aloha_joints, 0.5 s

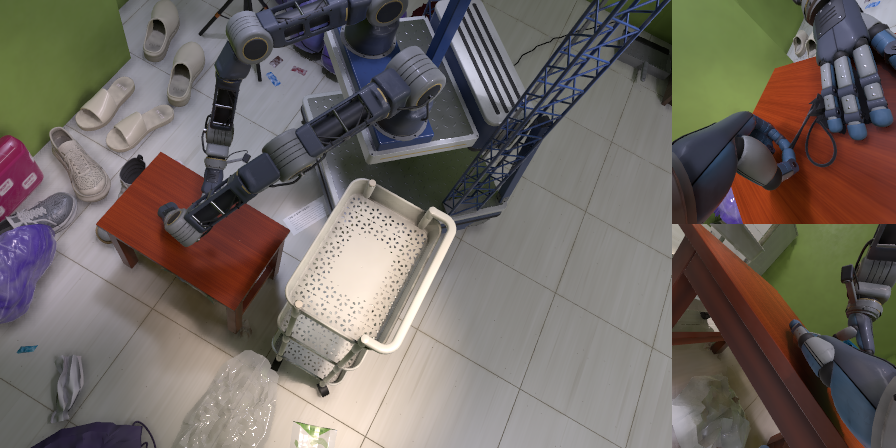R joints -6 92 11 76 -69 -43 12, 703 141 310, 10 35 -93, 40 84 36, 25, tips 46 87 62, 22 120 83, 4 129 86, -15 123 81. L joints 20 96 16 35 27 53 -110, 824 194 357, 0 0 -100, -33 95 0, 0, tips 15 -33 90, 16 -42 92, 6 -37 55, -8 -36 48. Torso joints 256. Camera 794 878 1842, -25 -35 -90, -95 28 16
[0.349, 1.673, 0.273, 0.618, 0.473, 0.932, -1.914, 0.00, 0.015, -0.033, 0.090, 0.016, -0.042, 0.092, 0.006, -0.037, 0.055, -0.008, -0.036, 0.048, -0.108, 1.609, 0.199, 1.319, -1.198, -0.745, 0.210, 0.30, 0.046, 0.087, 0.062, 0.022, 0.120, 0.083, 0.004, 0.129, 0.086, -0.015, 0.123, 0.081, 0.256]

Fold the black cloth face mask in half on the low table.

[0.360, 1.683, 0.270, 0.603, 0.478, 0.928, -1.899, 0.00, 0.015, -0.034, 0.089, 0.016, -0.042, 0.090, 0.006, -0.038, 0.055, -0.008, -0.035, 0.049, -0.117, 1.611, 0.191, 1.315, -1.206, -0.716, 0.236, 0.25, 0.046, 0.087, 0.062, 0.022, 0.120, 0.081, 0.002, 0.122, 0.093, -0.014, 0.113, 0.090, 0.256]
